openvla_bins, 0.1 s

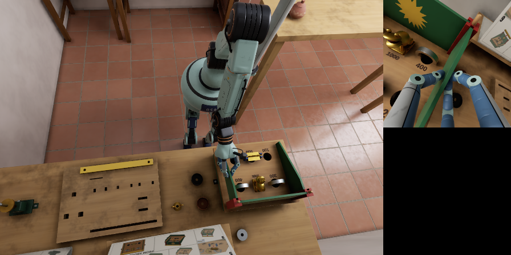R 155 199 911, 12 94 32, -98 16 -9, 3, tips 0 -13 147, 6 6 145, -5 6 144. Base. Camera 1870, 7 -43 -90

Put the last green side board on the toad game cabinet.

128 129 130 130 128 128 0 128 128 128 128 128 128 128 128 128 128 128 128
